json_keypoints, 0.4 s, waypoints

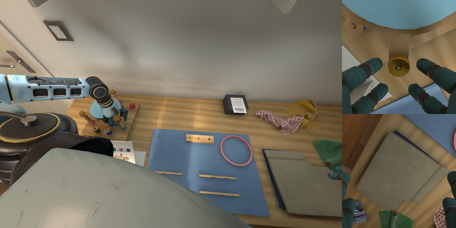R 378 -439 282, 0 0 -100, 50 87 0, 112, tips 19 -66 131, 19 66 131, -19 66 131, -19 -66 131. L 277 424 139, -1 -9 -100, 99 -16 0, 39, tips 18 28 130, 19 -27 131, -19 -22 131, -19 20 131. Base. Head 29 57. Camera 113 34 713, 47 26 -84, 48 -88 0
{"right": {"points": [377.6, -439.6, 402.4, 345.3, -496.4, 282.2, 410.7, -382.1, 282.7], "thumb": [18.6, -65.9, 131.1], "index": [18.6, 65.7, 131.2], "middle": [-18.6, 65.7, 131.2], "ring": [-18.6, -65.7, 131.2]}, "left": {"points": [278.2, 434.3, 258.3, 305.9, 419.3, 138.8, 247.5, 428.9, 138.7], "thumb": [18.5, 28.2, 130.4], "index": [18.6, -27.3, 130.5], "middle": [-18.6, -21.8, 131.1], "ring": [-18.6, 20.1, 131.1]}, "base": [0.0, 0.0, 0.000], "head": [0.500, 1.000]}

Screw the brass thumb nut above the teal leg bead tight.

{"right": {"points": [377.2, -440.0, 402.4, 345.0, -496.8, 282.1, 410.4, -382.6, 282.6]}, "left": {"points": [279.0, 433.4, 257.5, 305.5, 423.8, 138.0, 253.2, 422.5, 137.9], "thumb": [18.4, 24.2, 131.4], "index": [18.6, -24.3, 131.5], "middle": [-18.6, -24.5, 131.4], "ring": [-18.6, 24.1, 131.2]}, "base": [0.0, -0.1, 0.000], "head": [0.499, 0.998]}
